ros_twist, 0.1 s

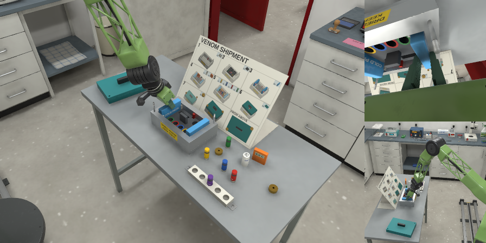R 947 -42 76, 42 18 -89, -40 92 -1, 21. Base. Camera 721 -900 818, 22 70 -68, 95 -31 -1

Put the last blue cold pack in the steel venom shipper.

twist: {linear: {x: -0.001, y: 0.000, z: -0.005}, angular: {x: 0.00, y: 0.00, z: 0.00}}
gripper: {position: 0.036}
cmd_vel: {linear: {x: 0.000, y: 0.000}, angular: {z: 0.00}}
